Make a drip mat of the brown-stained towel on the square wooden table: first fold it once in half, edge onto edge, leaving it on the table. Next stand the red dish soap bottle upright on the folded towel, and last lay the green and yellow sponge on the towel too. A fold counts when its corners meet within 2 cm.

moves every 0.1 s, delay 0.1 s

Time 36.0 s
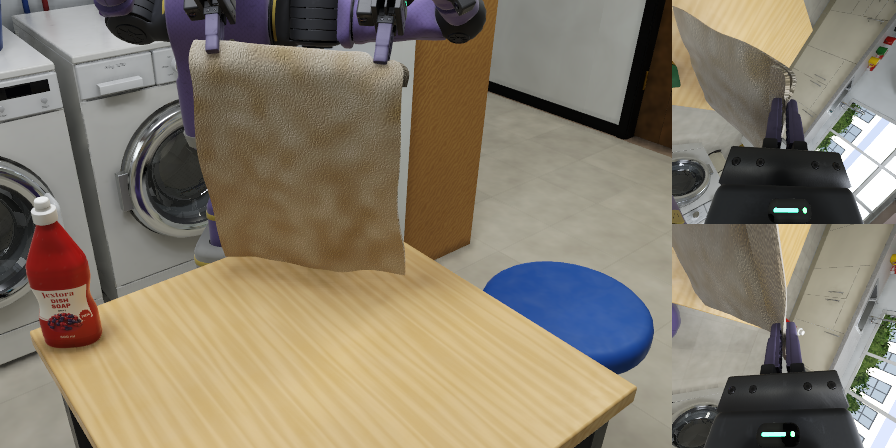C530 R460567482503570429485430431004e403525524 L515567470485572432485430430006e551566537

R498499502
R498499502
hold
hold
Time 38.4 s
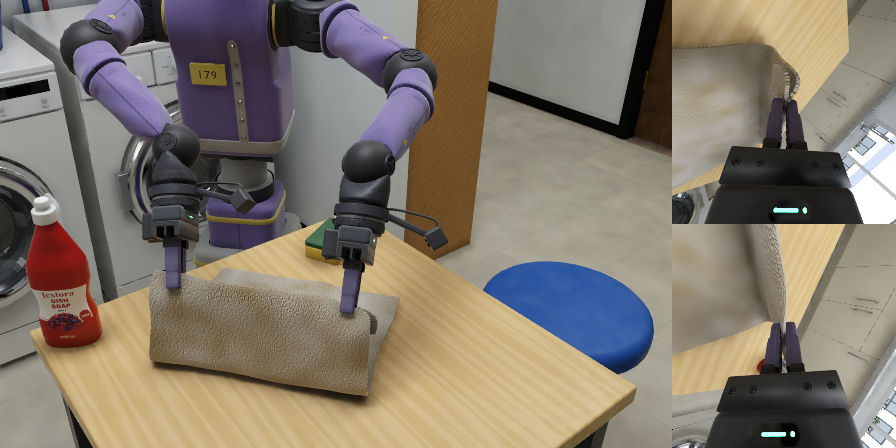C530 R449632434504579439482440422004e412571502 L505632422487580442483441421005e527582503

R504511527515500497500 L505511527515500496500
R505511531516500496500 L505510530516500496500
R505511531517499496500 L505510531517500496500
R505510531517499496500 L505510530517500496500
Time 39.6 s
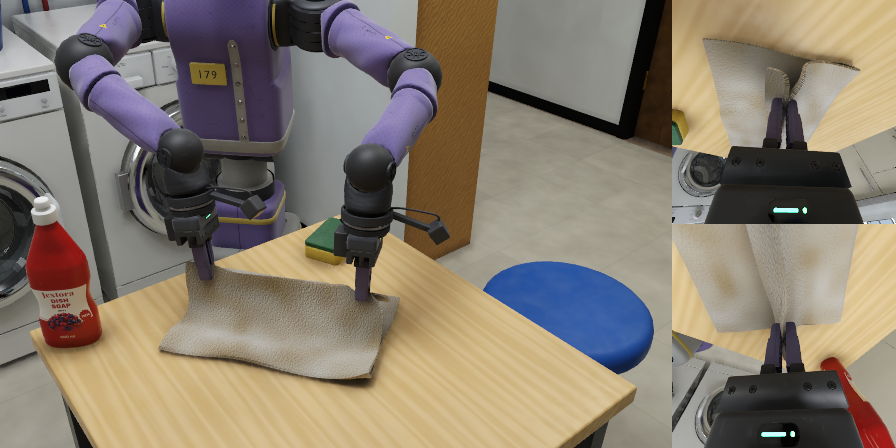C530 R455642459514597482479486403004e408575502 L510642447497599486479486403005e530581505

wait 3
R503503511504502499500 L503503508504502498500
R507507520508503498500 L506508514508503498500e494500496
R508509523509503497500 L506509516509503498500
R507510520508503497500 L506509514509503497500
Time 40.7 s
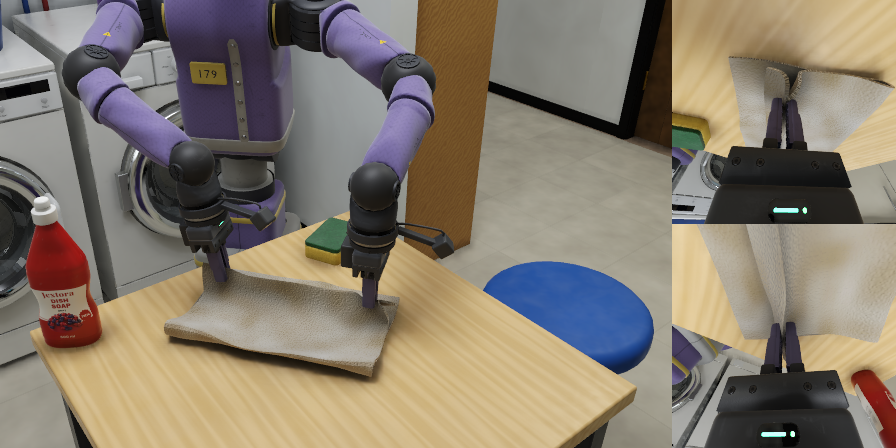C530 R458650467517599496473500404004e411581503 L514651452500600501473501404005e527584503

R498513497 L498512497
R497511499499500500516 L498511499500500500515
R499506504 L500506503
R499502508500500500529 L502502508500500499531
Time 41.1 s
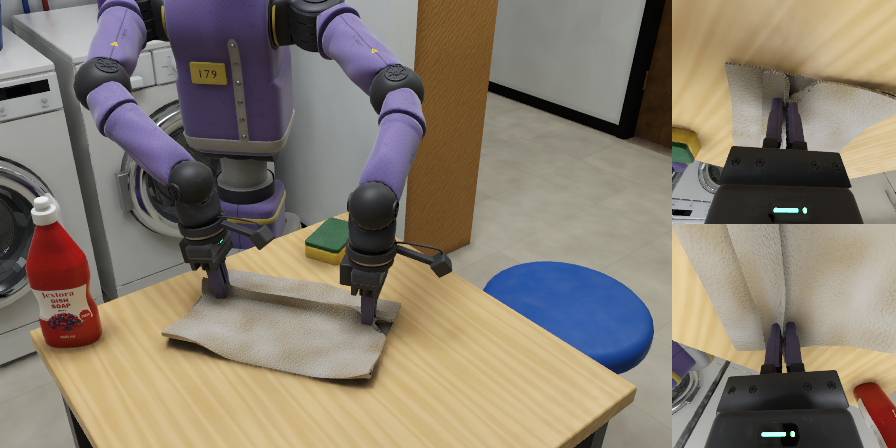C530 R458655466517598495474500404013e413585503 L513656450499600500473500404005e523587502

R500501510 L503502511500500499500
R500502511500500500519 L503501511500500500531
R500502512e498496499 L504501511
R500501512500500500519 L504501511500500500519
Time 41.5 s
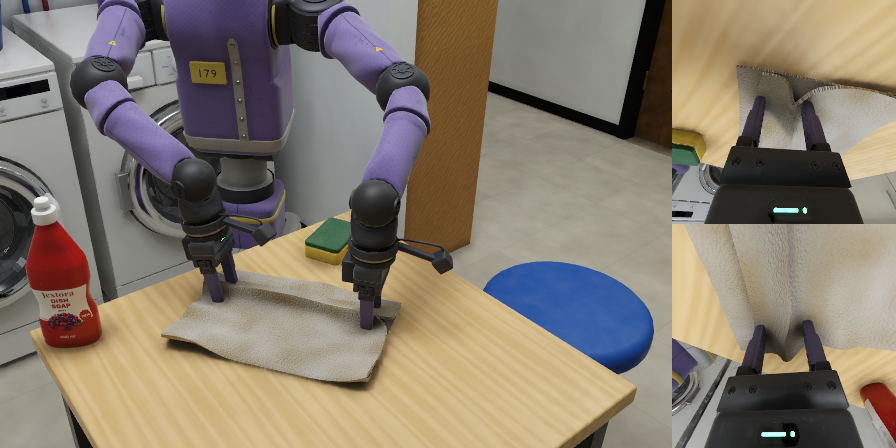C530 R459655469517598495474500404051e411583503 L514656454500600500473500404052e528586505

R500501512 L504501511
R499501511 L504501510
R498501508 L504501507
R498500505 L503500505
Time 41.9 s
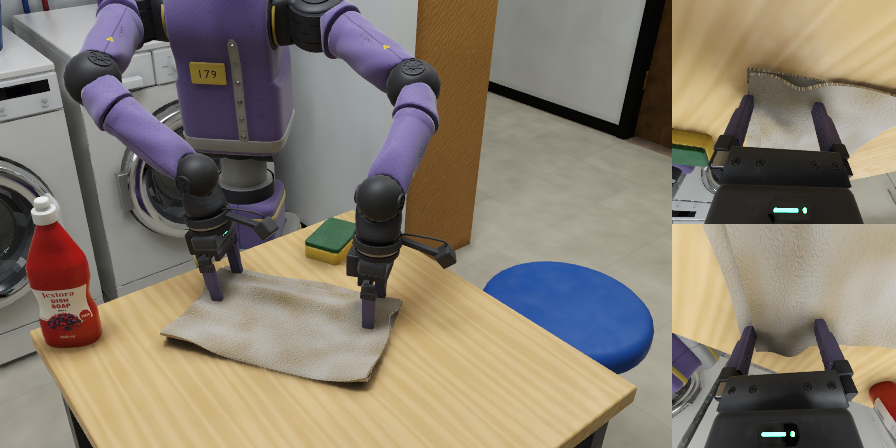C530 R459655473517598495474499404067e409581503 L516656457499600500473499404068e531586507

R498494504 L502494503
R498486503 L502486503
R498476503 L500475502
R499469502 L499469502
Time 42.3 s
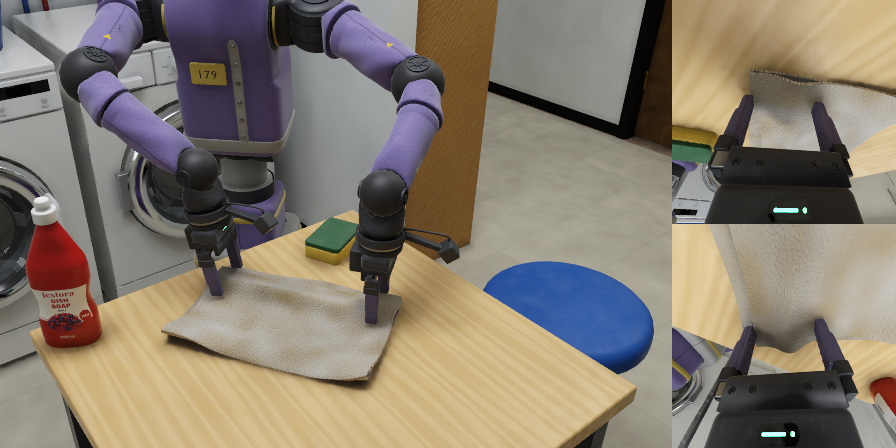C530 R459651473517598495474500404068e407577502 L517652458499600500473500404068e533583509

R498473502 L499472502
R499481502 L499480502
R499490502 L499490501
R499496501 L499496501
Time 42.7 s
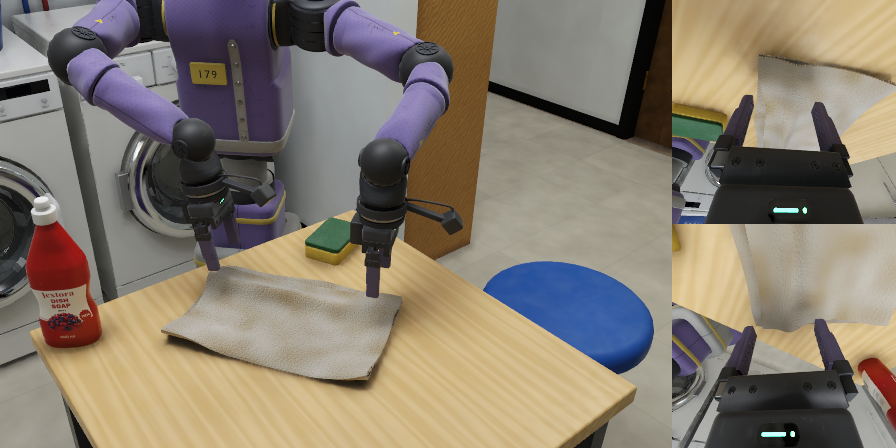C530 R459641474517598495474500404068e405572502 L517642458500600500473500404068e535580510

hold
hold
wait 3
R500500502
hold
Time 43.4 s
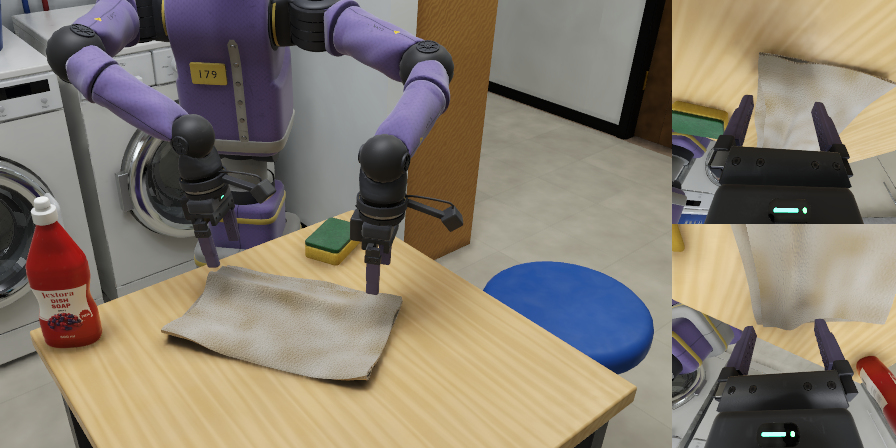C530 R459641474517598495474500404068e406572502 L517641458500600500473500404068e535580510

hold
R499499501 L499499502
hold
R498496502499498501492 L498499505500498499500
R495491501498494502500 L496498510500493499500
R492485500498489503500 L494498515500488500500e504495503
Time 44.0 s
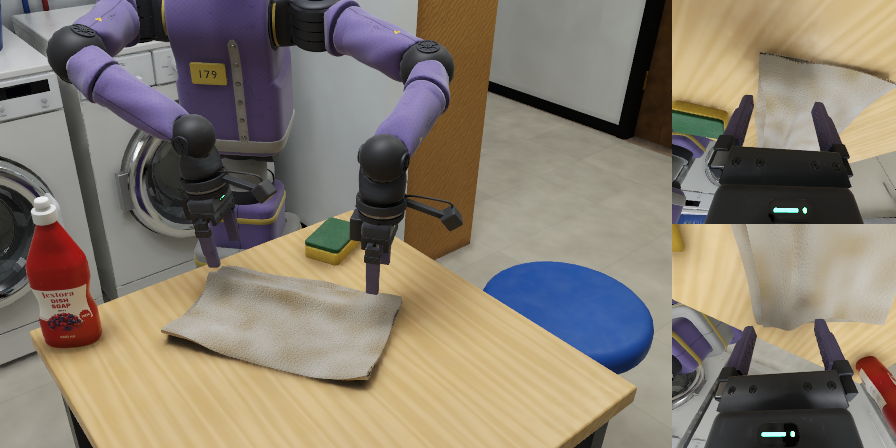C530 R458640473516599495476499403061e405571502 L516641459500600500476500403068e536579511

R490481501498485505500 L492498519500485500500e506496506
R488480500497483505500 L491497521500483500500
R488479500496483505500 L491498521500482500500
R488479500497483506500 L491498521500482500500
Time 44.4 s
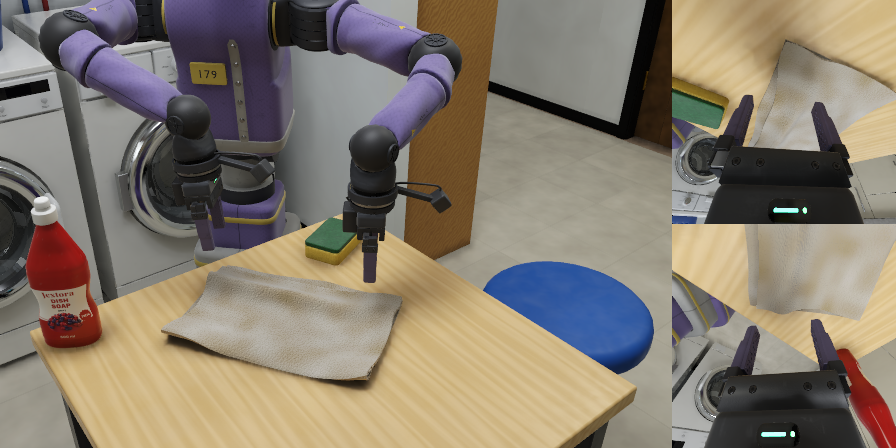C530 R454632473511599494499494400060e402565503 L513641466500600500500500400068e540578515

R489479499497483506500 L491498522501482501500
R488480499497483505500 L491499522501482501500
R488480500497483505500 L491500521500482500500
R487481499496483506500 L490500521500482500500
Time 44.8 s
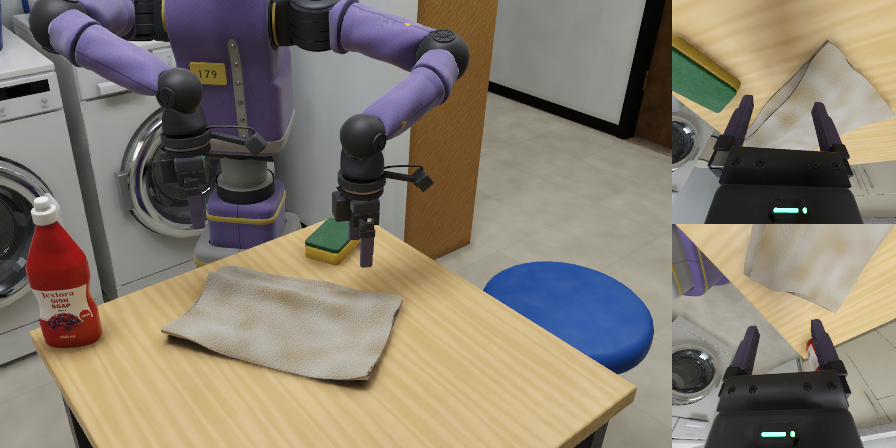C530 R449623472505599491526490404060e400559504 L509641475500600500527500404068e543578519

R485482499496483506500 L491500522501482500500
R483483498497483506500 L491501522501483500500
R480482498497483506500 L491502521500483500500
R475482497497484505500 L491502521500482500500
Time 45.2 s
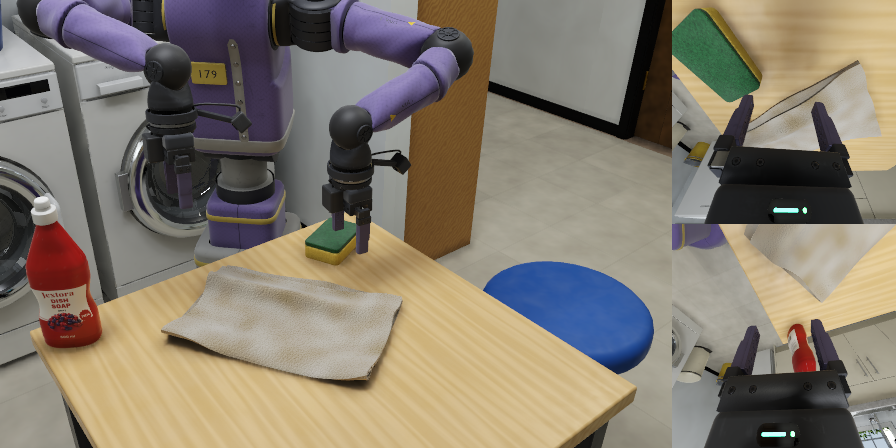C530 R442615471499599485552488415060e395554507 L505641484500600500552500415068e545578522

R471484496497483505500 L491502521501482500500
R468486496497483506500 L491503521501482500500
R467487495497483506500 L491503521500482500500
R466488495496483506500e482494512 L491503521500483500500
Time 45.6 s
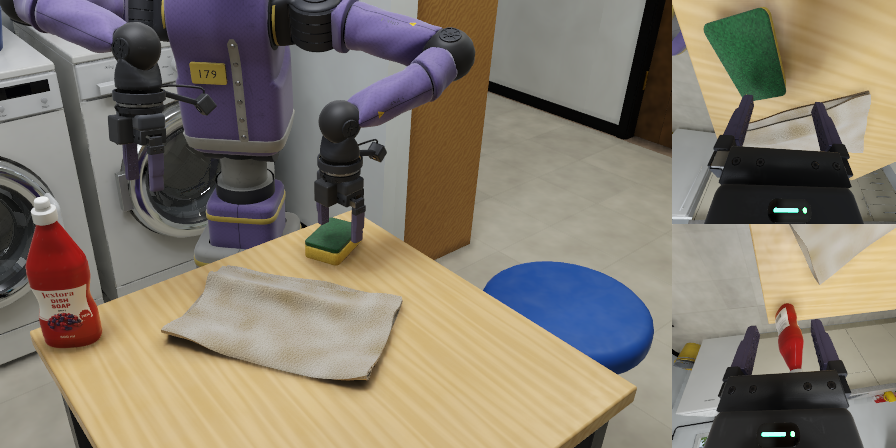C530 R430608468496598480573489432060e385552511 L502643493500600500574500433068e546579524

R467488494496484506500 L492504521500483500500
R470489491497484506500 L493503518500485500500
R474491486497483506500 L494502513501489500500
R479494480497483505500 L496501508501494500500
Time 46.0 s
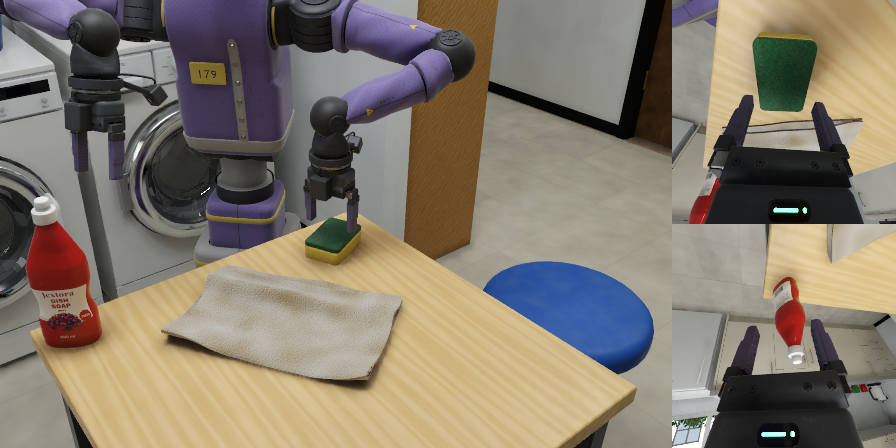C530 R416603464493596473589493454060e379551516 L498644501500600500588500452068e546580525

R485496473496484505500 L498500504
R491498473497486505500
R495499479498489504500
R497499487498493502500
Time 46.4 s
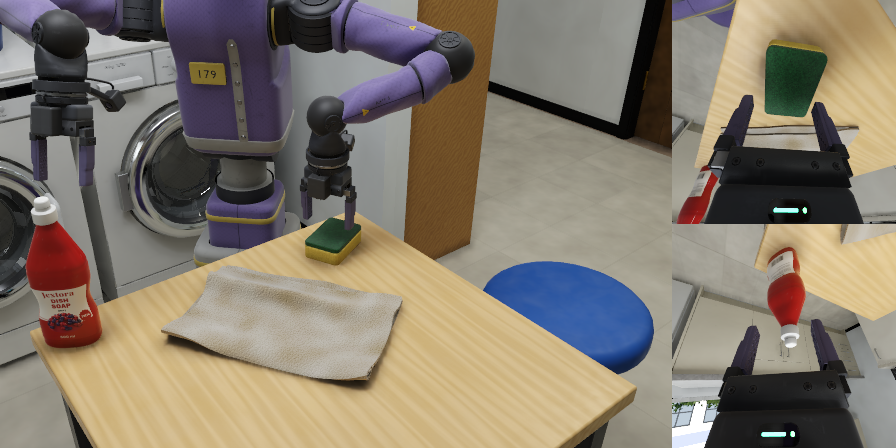C530 R410602453493595468597499476060e381553514 L498644502500600501589500455068e546580525

hold
hold
R499500501
R499500501
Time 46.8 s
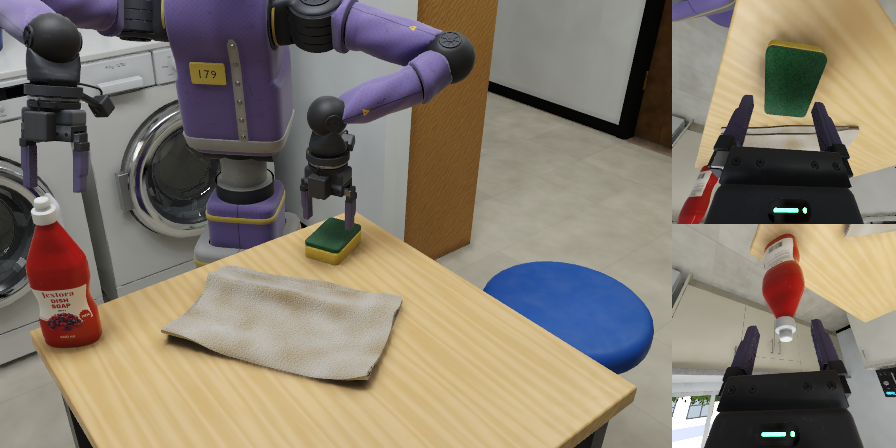C530 R410602450494594467598499480060e381553513 L498644503500600501589500455068e546580525

hold
hold
L500500501
L500501500
hold
